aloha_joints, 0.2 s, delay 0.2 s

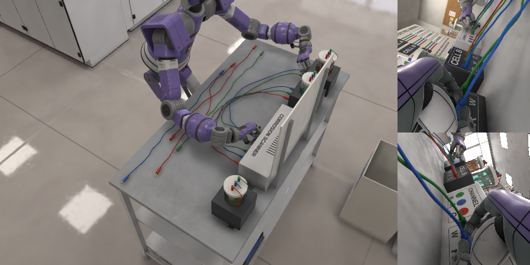R joints 48 29 4 79 89 -73 -103, 583 -245 42, 62 30 -73, 4 91 41, 0, tips 20 36 104, 19 57 107, 7 45 63, -10 43 56. L joints 51 31 3 73 93 -76 -108, 587 261 42, 61 -32 -73, 1 92 -40, 0, tips 20 -37 104, 19 -57 107, 6 -45 63, -10 -43 55. Torso joints 431. Base. Camera 963 -1199 1331, -38 51 -78, 83 56 -3
[0.891, 0.543, 0.044, 1.274, 1.627, -1.327, -1.890, 0.00, 0.020, -0.037, 0.104, 0.019, -0.057, 0.107, 0.006, -0.045, 0.063, -0.010, -0.043, 0.055, 0.832, 0.501, 0.077, 1.384, 1.560, -1.273, -1.806, 0.00, 0.020, 0.036, 0.104, 0.019, 0.057, 0.107, 0.007, 0.045, 0.063, -0.010, 0.043, 0.056, 0.431, 0.000, 0.000, 0.000]

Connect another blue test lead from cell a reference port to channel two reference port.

[0.876, 0.547, 0.052, 1.298, 1.628, -1.318, -1.874, 0.00, 0.020, -0.036, 0.104, 0.020, -0.057, 0.107, 0.006, -0.045, 0.063, -0.010, -0.043, 0.055, 0.813, 0.506, 0.088, 1.414, 1.560, -1.262, -1.790, 0.00, 0.020, 0.036, 0.105, 0.019, 0.057, 0.107, 0.007, 0.045, 0.063, -0.010, 0.043, 0.056, 0.432, 0.000, 0.000, 0.000]
